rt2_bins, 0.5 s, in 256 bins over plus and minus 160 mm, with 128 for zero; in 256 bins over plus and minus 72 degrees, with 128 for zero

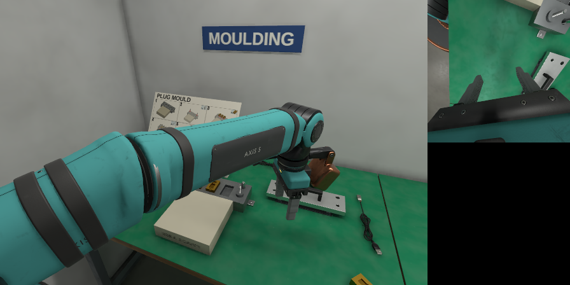R 335 -252 941, 1 1 -100, 99 17 1, 73. Base. Camera -141 -118 1382, 87 8 -48, 8 -100 -3

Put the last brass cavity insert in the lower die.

0 84 70 128 128 128 144 86 128 128 128
